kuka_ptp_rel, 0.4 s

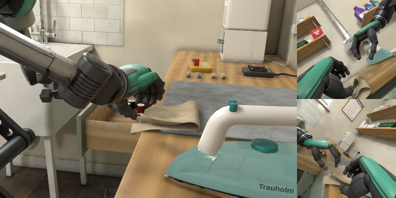R joints 118 55 -138 104 -155 -31 -123, 497 -89 250, 17 55 -82, 24 78 58, 27, tips 15 26 124, 21 67 125, 4 68 126, -13 68 122, -28 70 109. L joints 7 28 -47 121 112 38 -98, 474 4 218, 82 -24 -52, -51 14 -85, 31, tips 15 -24 124, 21 -70 126, 4 -70 126, -12 -71 122, -28 -72 109. Torso joints 244. Camera 607 -720 471, -13 94 -31, 99 15 3

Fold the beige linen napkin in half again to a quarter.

R: PTP_REL {A1 -0.06, A2 -0.01, A3 0.00, A4 -0.11, A5 0.00, A6 -0.11, A7 0.00}
R: GRIP(26.9)
L: PTP_REL {A1 0.54, A2 -1.67, A3 -0.75, A4 -0.93, A5 -0.43, A6 0.96, A7 -0.87}
L: GRIP(31.2)
